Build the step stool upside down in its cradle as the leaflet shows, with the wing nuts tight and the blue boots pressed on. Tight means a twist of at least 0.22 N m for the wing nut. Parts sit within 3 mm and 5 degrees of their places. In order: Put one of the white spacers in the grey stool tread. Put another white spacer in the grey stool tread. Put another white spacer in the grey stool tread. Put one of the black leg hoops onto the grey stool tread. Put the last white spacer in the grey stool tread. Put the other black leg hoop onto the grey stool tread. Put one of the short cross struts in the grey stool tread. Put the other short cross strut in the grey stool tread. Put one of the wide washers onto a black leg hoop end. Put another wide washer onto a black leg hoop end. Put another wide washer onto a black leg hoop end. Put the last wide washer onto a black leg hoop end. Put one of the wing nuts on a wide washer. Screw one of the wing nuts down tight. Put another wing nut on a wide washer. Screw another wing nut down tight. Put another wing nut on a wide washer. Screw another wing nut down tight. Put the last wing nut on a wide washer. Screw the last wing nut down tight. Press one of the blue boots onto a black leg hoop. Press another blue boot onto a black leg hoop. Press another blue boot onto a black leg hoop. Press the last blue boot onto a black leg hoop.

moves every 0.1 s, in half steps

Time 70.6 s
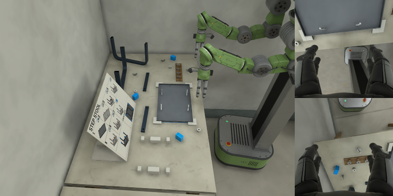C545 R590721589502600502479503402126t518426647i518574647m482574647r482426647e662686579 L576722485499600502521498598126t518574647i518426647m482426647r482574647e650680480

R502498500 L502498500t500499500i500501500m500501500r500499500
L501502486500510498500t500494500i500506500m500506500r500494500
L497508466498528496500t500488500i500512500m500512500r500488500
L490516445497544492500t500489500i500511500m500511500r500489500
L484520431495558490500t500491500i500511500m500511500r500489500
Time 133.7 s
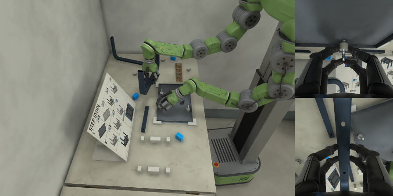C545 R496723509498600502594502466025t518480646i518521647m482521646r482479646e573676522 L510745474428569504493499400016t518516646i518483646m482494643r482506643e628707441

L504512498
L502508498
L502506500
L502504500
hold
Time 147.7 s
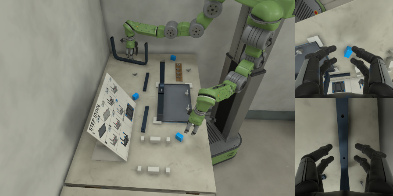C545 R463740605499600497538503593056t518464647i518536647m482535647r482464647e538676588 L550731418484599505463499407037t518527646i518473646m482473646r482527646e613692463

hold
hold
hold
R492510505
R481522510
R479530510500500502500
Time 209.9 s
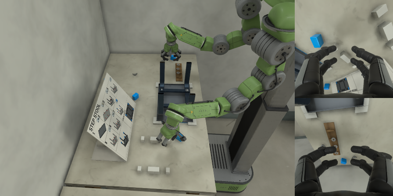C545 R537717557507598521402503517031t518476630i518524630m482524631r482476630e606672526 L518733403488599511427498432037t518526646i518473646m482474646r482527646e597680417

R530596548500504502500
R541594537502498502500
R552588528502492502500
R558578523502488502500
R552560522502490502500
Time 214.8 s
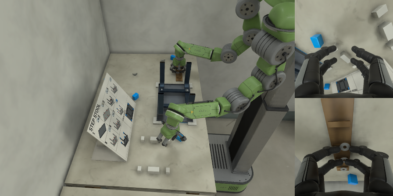C545 R553751568505597523400503509018t518485631i518519631m482509631r482491631e621686524 L518733403488599511427498432037t518526646i518473646m482474646r482527646e597680417

Rt500500499m500498500r500502500
Rt500504499i500496498m500497498r500502498
Rt500506498i500492497m500494496r500505496
Rt500507497i500490495m500492495r500507495
hold
Ri500489495r500507497
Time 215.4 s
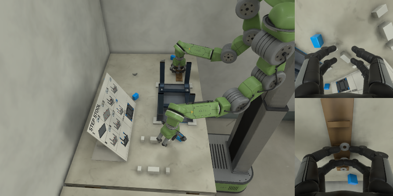C545 R552751568505597523400503509017t518486631i518519631m482505630r482494629e621686524 L518733403488599511427498432037t518526646i518473646m482474646r482527646e597680417

R498482502
R490456503498504500500
R474434496498508502500
R455422486500512500500
R446414472500514500500
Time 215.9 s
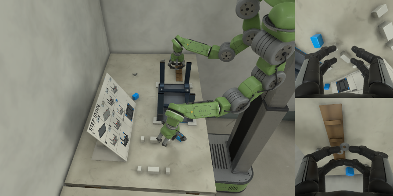C545 R547739566505597522401502514017t518485631i518519631m482505630r482494630e616683525 L518733403488599511427498432037t518526646i518473646m482474646r482527646e597680417

R445408462498510500500
R454404453
R462400447498496500500
R473402444498490498500
R486404445500484498500
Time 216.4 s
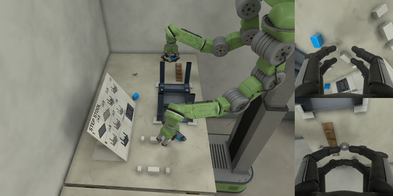C545 R535714554505598521401502515017t518485631i518519631m482505630r482494630e605674526 L518733403488599511427498432037t518526646i518473646m482474646r482527646e597680417

R493410438500480498500
R494418426500478500500
R493436412502478500500e498448478 Le498502500
R492456402504480498500
R492484396504484498500
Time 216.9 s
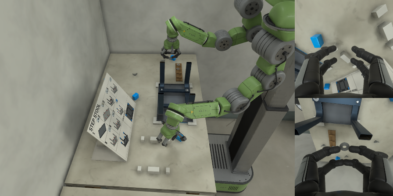C545 R533696536501597524400502498017t518485631i518519631m482505630r482494630e604661520 L518733403488599511427498432037t518526646i518473646m482474646r482527646e597680417

R492508394502488500500
R491538408500496500500
R486564429500502500500e482530479
R479586458498508500500e483530485
R471596482496512502500 Le500494500
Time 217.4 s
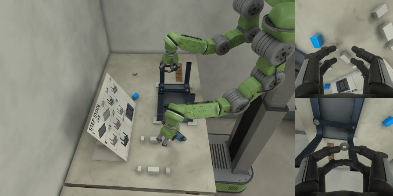C545 R528707512502596526400503494017t518485631i518519631m482505630r482494630e600665514 L518733403488599511427498432037t518526646i518473646m482474646r482527646e597681417

R466600499496516502500
R466600507496516502500
R473588510496514502500
R481568512496510502500
R491540509496506504500
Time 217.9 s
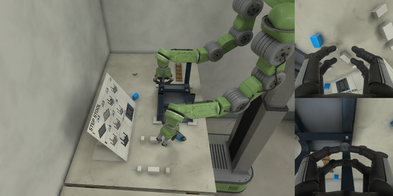C545 R520730512506597524400504507017t518485631i518519631m482505630r482494630e592675513 L518733403488599511427498432037t518526646i518473646m482474646r482527646e597680417

R496520506496504504500
hold
R500500504
hold
hold
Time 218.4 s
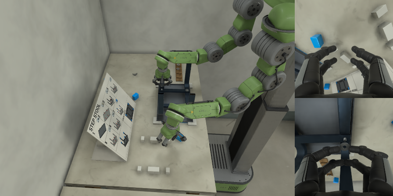C545 R519733513504597523400502509017t518485631i518519631m482505630r482494630e592676514 L518733403488599511427498432037t518526646i518473646m482474646r482527646e597680417

R502500502
R502502502t500508495i500490496r500507496
R502506502
R502510504
R502512504
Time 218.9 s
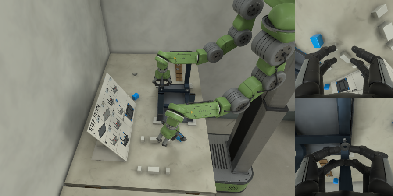C545 R519734513504597523400502509017t518486630i518520632m482505630r482494630e592677514 L518733403488599511427498432037t518526646i518473646m482474646r482527646e597680417

R500512502
R500510502
R500510502
R502510500
R502510500t500506497i500489494
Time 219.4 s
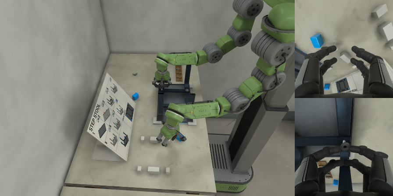C545 R519737513504597523400502509017t518486630i518520632m482505630r482494630e592678514 L518733403488599511427498432037t518526646i518473646m482474646r482527646e597680417

R502510502
R502510502
R502510502
R502508502
R502508502
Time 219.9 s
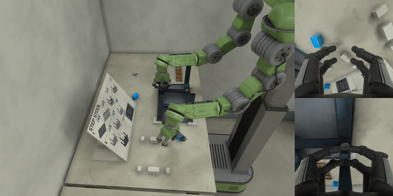C545 R519740513504597522400502509017t518486631i518519632m482505630r482494630e592679514 L518733403488599511427498432037t518526646i518473646m482474646r482527646e597680417

R502512502
R502512502
R502498502
hold
hold
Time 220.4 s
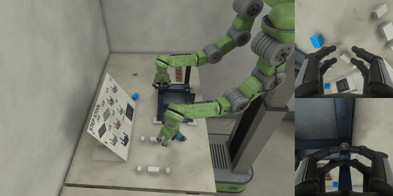C545 R519741513504597522400502509017t518486631i518519631m482505630r482494630e592679514 L518733403488599511427498432037t518526646i518473646m482474646r482527646e597680417

hold
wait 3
R502496502
R502492502
R502492502
hold
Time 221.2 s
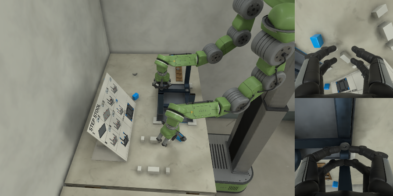C545 R519740513504597522400502509017t518486631i518519631m482505630r482494630e592679514 L518733403488599511427498432037t518526646i518473646m482474646r482527646e597680417

R502502502
R502508502
R502510502
R502510502
R502508502
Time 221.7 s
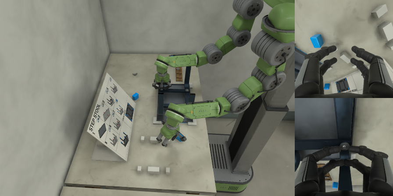C545 R519742513504597523400502509017t518486631i518519631m482505630r482494630e592679514 L518733403488599511427498432037t518526646i518473646m482474646r482527646e597680417

R502506502
R502504502
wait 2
Rt500504498i500494498m500496498r500504498
R502502502t500501500i500499500m500499500r500501500
Rt500499500i500501500m500501500r500499500
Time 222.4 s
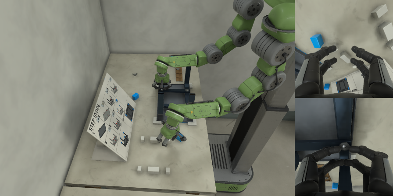C545 R519742513504597522400502508017t518486631i518519631m482506630r482494630e592679514 L518733403488599511427498432037t518526646i518473646m482474646r482527646e597680417

R502498502t500498500i500502500m500501500r500498500
R500482502t500497500i500503500m500502499r500498499
R490462501500502500500t500496500i500504500m500504500r500496500
R464450501502510500500t500492500i500508500m500514500r500487500
R436452503504516500500i500508500m500515501r500486501
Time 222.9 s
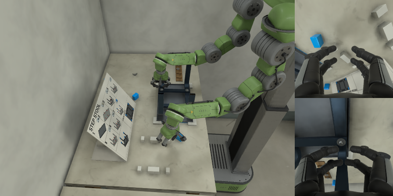C545 R515736513505597523401502511027t518480631i518523631m482512630r482487630e588676514 L518733403488599511427498432037t518526646i518473646m482474646r482527646e597680417

R411466513504518500500t500496500i500504500
R400480528502518500500i500500499
R412490555500514500500i500497500
R434494579498510502500i500496500
R472502597
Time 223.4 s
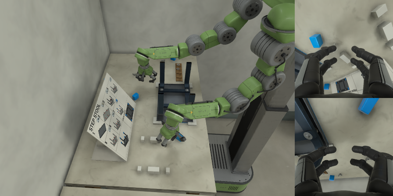C545 R492732524510597524403504526033t518476631i518525631m482523631r482477631e564662515 L517734402488599511427499432037t518526646i518473646m482474646r482527646e597680417

R502508606496500504500
R530516606
R550518600496498502500
R569520589498496502500
R581520580498494500500
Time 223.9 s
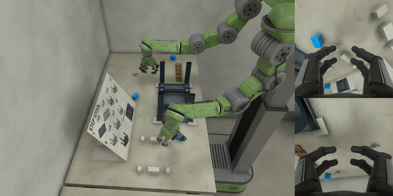C545 R500735550507598520403502524032t518476631i518524631m482523631r482477631e573670527 L518733403488599511427498432037t518526646i518473646m482474646r482527646e598680417

R588520569500494500500e578536522 Le496502500
R591518563500496500500
R595518559500496500500
R597518555502494498500
R598518550504492498500
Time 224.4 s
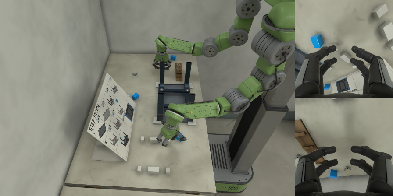C545 R524740567506598520402502519032t518476631i518524631m482523631r482477631e595680531 L518733403488599511427499432037t518526646i518473646m482474646r482527646e597680417

R600518548504490498500
R602516546502490498500
R600512542502490498500
R581510534502492498500
R558508523502494500500
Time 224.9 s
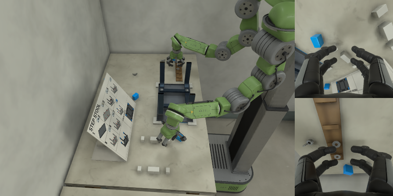C545 R549744578504598522401502510032t518476631i518524631m482523631r482477631e615685528 L518733403488599511427498432037t518526646i518473646m482474646r482527646e597680417

R533506513
R515502507
R504498502502500498500
hold
hold
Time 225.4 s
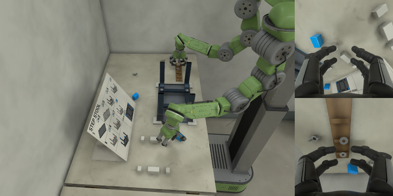C545 R554745580504597523400503509032t518476631i518524631m482523631r482477631e618685526 L518733403488599511427498432037t518526646i518473646m482474646r482527646e597680417

hold
R502502500
R502506500
R502508500
R500508500
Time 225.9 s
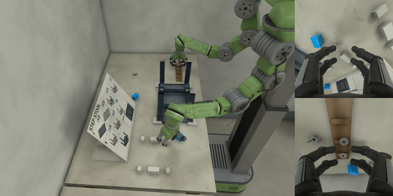C545 R554746580505597523400503509032t518476631i518524631m482523631r482477631e618685526 L518733403488599511427498432037t518526646i518473646m482474646r482527646e597680417

R500510500
R502510498
R502510498
R502508500
R502508500
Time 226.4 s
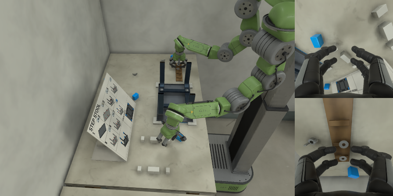C545 R554749580505597523400503509032t518476631i518524631m482523631r482477631e618686527 L518733403488599511427498432037t518526646i518473646m482474646r482527646e597680417

R500510500
R500510500
R502508500
R504506500
R502504500
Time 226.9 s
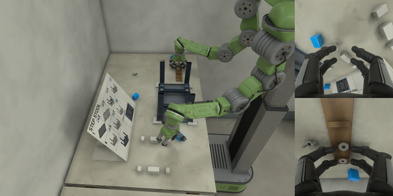C545 R554751580505597523400503509031t518476631i518524631m482523631r482477631e618686527 L518733403488599511427498432037t518526646i518473646m482474646r482527646e597680417

R502504500
R502498500
R502498500t500501500
hold
hold
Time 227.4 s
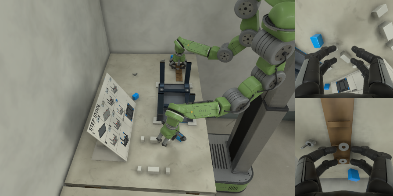C545 R553751580505597523400503509031t518477630i518524631m482523631r482477631e618687527 L518733403488599511427498432037t518526646i518473646m482474646r482527646e597680417

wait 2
R502500500t500501500i500498500m500498500r500502500
Rt500505500i500495500m500494500r500505500
R502500502i500495500r500505500
R504500502i500495500m500494500r500505500
Rt500502501i500495500m500494500r500505500
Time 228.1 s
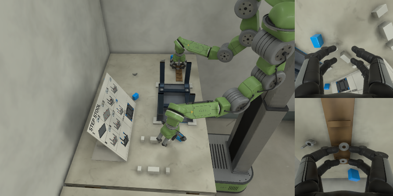C545 R554751580505597523400503509021t518482630i518519631m482517631r482483631e618687527 L518733403488599511427498432037t518526646i518473646m482474646r482527646e597680417

Rt500502501i500498500m500494500r500505500
Rt500503500i500500499m500494499r500505500
R502500500t500504500m500494500r500505500
Rt500504500m500495500r500505500
R502498500t500499500m500495500r500505500
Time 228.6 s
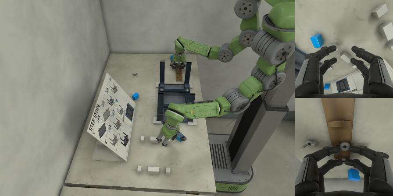C545 R554751580505597523400503509018t518486631i518520631m482508631r482490631e618687527 L518733403488599511427498432037t518526646i518473646m482474646r482527646e597680417

Rm500495500r500505500
Rr500505500
Rt500503499i500496499m500498498r500502498
Rt500506498i500493497m500494495r500506495
Rt500507497i500490496m500492494r500508494
hold
R500496500
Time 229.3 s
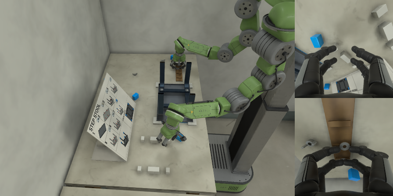C545 R554751580505597523400503509017t518486631i518519631m482505630r482493630e618687526 L518733403488599511427498432037t518526646i518473646m482474646r482527646e597680417

R498476500500502500500
R494450496
R479426484498506500500
R461412469496508500500
R449410460494510500500
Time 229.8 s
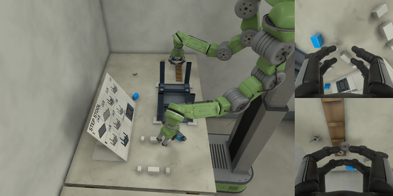C545 R550740578505597522401502512017t518485631i518519631m482505630r482493630e615683528 L518733403488599511427498432037t518526646i518473646m482474646r482527646e597680417

R446414454494510500500
R450418446494508500500
R457416439494504500500
R472418430494496500500
R486418423496490500500
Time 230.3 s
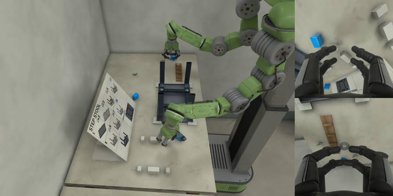C545 R537715562505598517401502516017t518485631i518519631m482505630r482493630e605675528 L518733403488599511427498432037t518526646i518473646m482474646r482527646e597680417

R495420418496486498500
R501426414496482498500
R505436407498478498500
R504448401500476498500e514450477 Le498502500
R504472395500474498500
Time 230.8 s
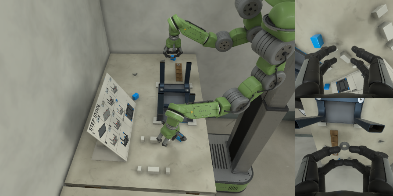C545 R536697538502599517400502499017t518485631i518519631m482505630r482493630e607663523 L518733403488599511427498432037t518526646i518473646m482474646r482527646e597680417

R504498393500474500500
R506522395500476500500
R510536397502476500500e508522479
R518552402502474500500e519526482
R527564412502472500500e525532488 Le500496500
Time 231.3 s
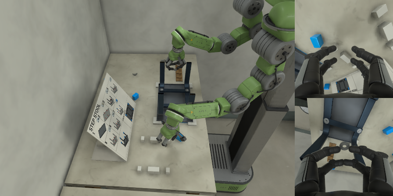C545 R537701514498598519402503479017t518485631i518519631m482505630r482493630e611666517 L518733403488599511427498432037t518526646i518473646m482474646r482527646e597681417

R530572417500472502500e525538492 Le500490500
R532576417500472502500
R538576417500470502500
R542568416500468502500
R544564420500466502500
